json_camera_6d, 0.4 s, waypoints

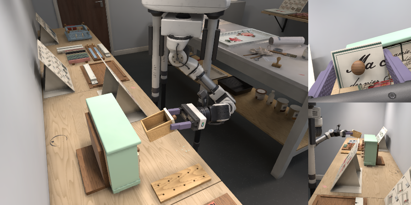R 53 62 752, -94 11 -34, -34 -49 80, 75. Base. Camera 718, 0 -83 -55
{"arm": {"position": [0.053, 0.062, 0.752], "rotation": [0.080, -0.863, -0.499, -0.343, -0.494, 0.799], "gripper": 0.075}, "base": [0.000, 0.000, 0.000]}

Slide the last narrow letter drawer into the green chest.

{"arm": {"position": [0.043, 0.094, 0.769], "rotation": [0.152, -0.852, -0.501, -0.321, -0.522, 0.790], "gripper": 0.065}, "base": [0.000, 0.000, 0.000]}
